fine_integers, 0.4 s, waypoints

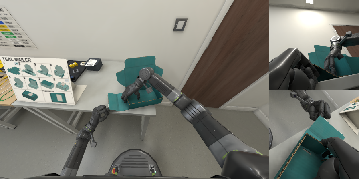R 454 20 870, 2 -7 -100, -24 97 -7, 79, tips 15 4 125, 21 101 124, 4 96 124, -13 91 122, -27 91 109. L 382 160 869, 67 -74 -10, -19 -4 -98, 0, tips 21 -44 80, 17 -48 124, 7 -43 74, -10 -40 67, -22 -39 60. Base. Camera 90 1 1384, 67 1 -74, 1 -100 0
45394,2038,87017,-3820,31041,-1145,7905,1494,414,12460,2057,10056,12447,442,9581,12400,-1269,9080,12213,-2732,9107,10852,38150,16023,86892,-9126,18806,-18144,0,2084,-4378,8032,1733,-4769,12415,656,-4337,7423,-1008,-4023,6652,-2233,-3876,5989,0,0,0

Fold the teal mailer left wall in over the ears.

45408,1910,86657,-3826,31117,-791,9600,1493,-517,12439,2060,10160,12489,438,11447,12294,-1267,9931,12202,-2805,10046,10431,38176,16040,86876,-9136,18806,-18147,0,2074,-4465,8036,1636,-5044,12510,658,-4332,7421,-1014,-4041,6716,-2253,-3819,6041,1,-9,-1
